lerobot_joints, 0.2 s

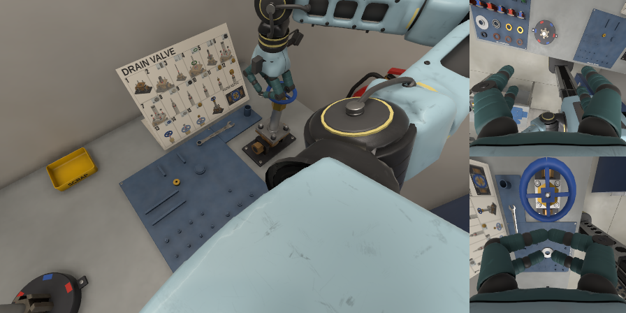R joints 66 113 -65 128 -84 88 29, 295 -451 280, -1 -6 -100, -98 20 0, 0, tips 19 -6 108, 19 7 109, -19 12 109, -19 -13 109. L joints 157 42 -121 86 -44 112 -50, 394 240 580, 0 0 -100, 0 -100 0, 100, tips 19 58 131, 19 -58 131, -19 -58 131, -19 58 131. Torso joints 840. Base. Head -52 58. Camera 95 -55 668, 33 -42 -85, -79 -61 0
{"right_j1.pos": 65.7, "right_j2.pos": 113.3, "right_j3.pos": -64.9, "right_j4.pos": 128.4, "right_j5.pos": -84.4, "right_j6.pos": 87.9, "right_j7.pos": 28.7, "right_grip.pos": 0, "right_thumb_x.pos": 18.6, "right_thumb_y.pos": -6.5, "right_thumb_z.pos": 108.5, "right_index_x.pos": 18.6, "right_index_y.pos": 6.8, "right_index_z.pos": 108.6, "right_middle_x.pos": -18.6, "right_middle_y.pos": 12.3, "right_middle_z.pos": 108.8, "right_ring_x.pos": -18.6, "right_ring_y.pos": -13.2, "right_ring_z.pos": 108.8, "left_j1.pos": 157.3, "left_j2.pos": 41.8, "left_j3.pos": -120.9, "left_j4.pos": 86.1, "left_j5.pos": -44.2, "left_j6.pos": 112.1, "left_j7.pos": -50.2, "left_grip.pos": 89, "left_thumb_x.pos": 18.6, "left_thumb_y.pos": 58.0, "left_thumb_z.pos": 130.9, "left_index_x.pos": 18.6, "left_index_y.pos": -58.2, "left_index_z.pos": 130.9, "left_middle_x.pos": -18.6, "left_middle_y.pos": -58.2, "left_middle_z.pos": 130.9, "left_ring_x.pos": -18.6, "left_ring_y.pos": 58.0, "left_ring_z.pos": 130.8, "t1.pos": 840.5, "forward.pos": 0.0, "left.pos": 0.0, "turn_left.pos": 0.0, "pan.pos": -52.2, "tilt.pos": 57.9}

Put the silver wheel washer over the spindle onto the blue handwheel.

{"right_j1.pos": 67.8, "right_j2.pos": 115.9, "right_j3.pos": -62.7, "right_j4.pos": 121.9, "right_j5.pos": -81.9, "right_j6.pos": 92.6, "right_j7.pos": 20.3, "right_grip.pos": 0, "right_thumb_x.pos": 18.6, "right_thumb_y.pos": -5.8, "right_thumb_z.pos": 107.9, "right_index_x.pos": 18.6, "right_index_y.pos": 5.9, "right_index_z.pos": 107.6, "right_middle_x.pos": -18.6, "right_middle_y.pos": 9.6, "right_middle_z.pos": 107.3, "right_ring_x.pos": -18.6, "right_ring_y.pos": -10.4, "right_ring_z.pos": 107.0, "left_j1.pos": 157.3, "left_j2.pos": 41.8, "left_j3.pos": -121.0, "left_j4.pos": 86.2, "left_j5.pos": -44.2, "left_j6.pos": 112.0, "left_j7.pos": -50.1, "left_grip.pos": 89, "left_thumb_x.pos": 18.6, "left_thumb_y.pos": 58.2, "left_thumb_z.pos": 130.8, "left_index_x.pos": 18.6, "left_index_y.pos": -57.8, "left_index_z.pos": 130.8, "left_middle_x.pos": -18.6, "left_middle_y.pos": -57.8, "left_middle_z.pos": 130.8, "left_ring_x.pos": -18.6, "left_ring_y.pos": 57.6, "left_ring_z.pos": 130.7, "t1.pos": 841.0, "forward.pos": -0.1, "left.pos": 0.0, "turn_left.pos": 0.0, "pan.pos": -52.1, "tilt.pos": 57.8}
